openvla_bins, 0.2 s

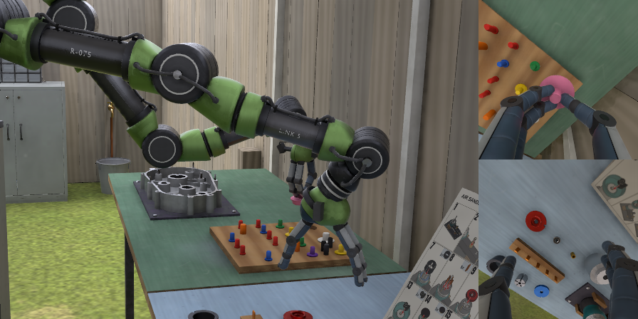R 150 199 1209, -3 98 20, 90 11 -42, 126, tips 0 -75 146, 12 74 147, -12 74 147. L 176 88 1837, -2 98 20, 66 -14 74, 4, tips 0 10 144, 12 -14 147, -12 -8 145. Base. Camera 567, 3 -98 -20

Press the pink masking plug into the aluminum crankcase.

128 128 128 128 128 128 255 128 128 128 128 128 128 128 128 128 106 114 149 129 114 127 0 128 125 126 128 131 126 128 131 127 128 128 128
